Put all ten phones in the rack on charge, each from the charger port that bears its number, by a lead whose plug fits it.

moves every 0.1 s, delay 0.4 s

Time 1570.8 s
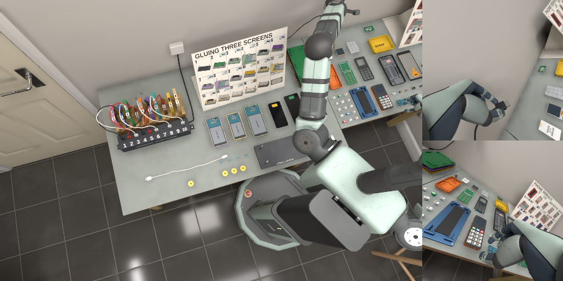C574 R724783372483598500507501600011t512523604i513556605m505536562r492534555e714698289 L638750465527596495482500402005t513473605i513448605m506463556r492465550e589687379

L497470494501510506500
L497471493502511505500
L497473493502513504500i500504499
L497474493502514504500t500497499i500503499
L500500498500499500500t500501501i500499501m500500506r500501506
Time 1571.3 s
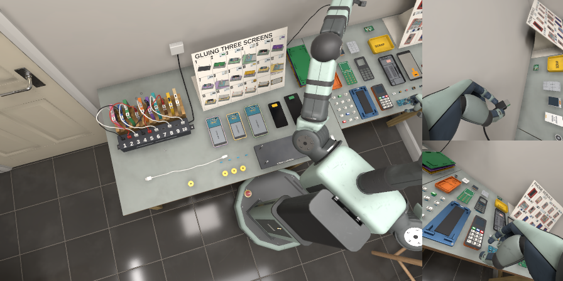C574 R724783372483598500507501600011t512523604i513556605m505536562r492534555e714698289 L636737464515599494467500405005t513473604i513448605m506463556r492465550e592683376

Lt500499501i500500502
hold
L500498499t499496500i500504500r500500501
Lt500496500i501506499
Lt500497500
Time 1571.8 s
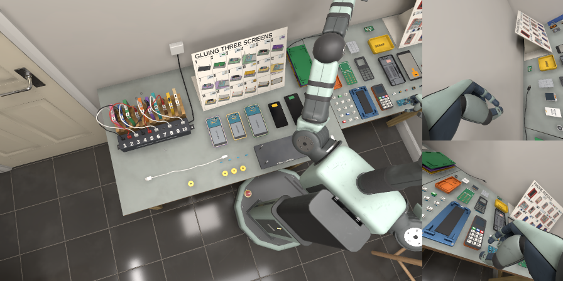C574 R724783372483598501507501600011t512523604i513556605m505536562r492534555e714698289 L635730462511599494458499409000t513469604i514452605m506463561r492466554e593680374

L498502497501499500500t501496499i501505499r500500499
L496508497501497502500t501492497i501509497m500500498r500500498
L492516497501495503500t501494498i501507498
L489522497501492504500t500497499i500503499m500500499r499500500
L485526496501490505500t500503500i500496500m500500501r500500501
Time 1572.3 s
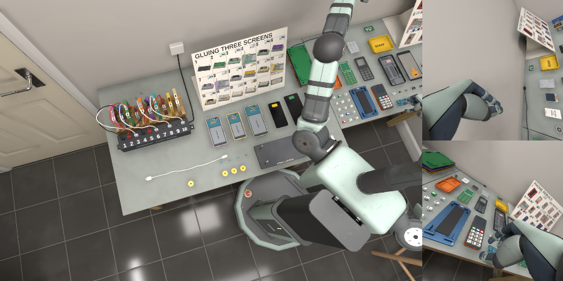C574 R724783372483598501507501600011t512523604i513556605m505536562r492534555e714698289 L635730462511599495458500409000t513466605i514456606m506463562r492466555e592680374

L483528496501489506500m500500502r500500502
L483529495502489506500t500502500i499496500
L483531494502489507500i499495501
L483530495502489507500t500501500i499495500
L482530496501488506500i499495500
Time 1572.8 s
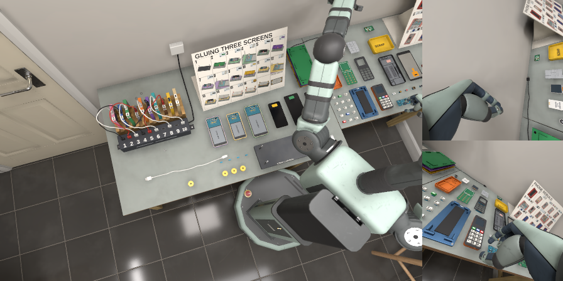C574 R724783372483598500507501600011t512523604i513556605m505536562r492534555e714698289 L629742461504600497472499404000t512468605i514457606m506463562r492466555e592679373

L481529496501488506500t500501500i499496500
L481529495502489507500i499495500
L481528494502489506500i499496500
L480528494501489505500i499496500
L478528494500489504500i499496500
